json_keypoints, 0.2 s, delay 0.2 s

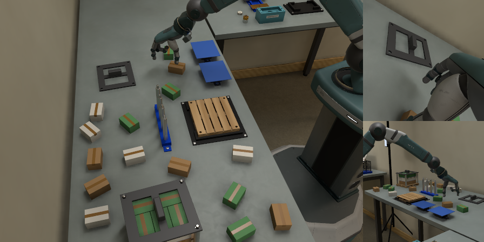R 549 -431 71, 2 1 -100, 71 -71 1, 50, tips 15 3 125, 16 91 126, 6 44 74. Base. Camera 927 483 769, -30 -62 -72, -90 44 -1
{"arm": {"points": [546.5, -433.0, 190.8, 524.7, -406.8, 70.6, 574.0, -455.8, 71.0], "thumb": [15.3, 2.8, 124.9], "index": [15.6, 91.0, 125.8], "middle": [6.2, 43.7, 74.4]}, "base": [0.0, 0.0, 0.000]}

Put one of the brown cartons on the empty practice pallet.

{"arm": {"points": [537.2, -431.7, 188.1, 512.0, -407.2, 68.2, 562.5, -455.3, 68.0], "thumb": [15.3, 2.6, 124.9], "index": [15.6, 90.6, 125.9], "middle": [6.2, 43.4, 74.4]}}
